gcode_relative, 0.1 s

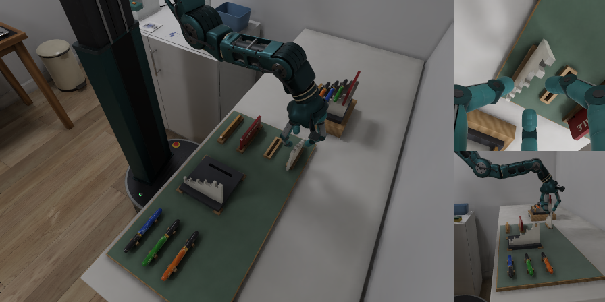R 622 -145 958, 1 7 -100, -99 13 0, 41, tips 0 -29 152, 25 15 152, -25 14 152. Base. Camera 630 -698 1526, -24 59 -77, 92 38 0

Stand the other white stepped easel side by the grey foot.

G91 G1 X0.6 Y1.4 Z-3.9
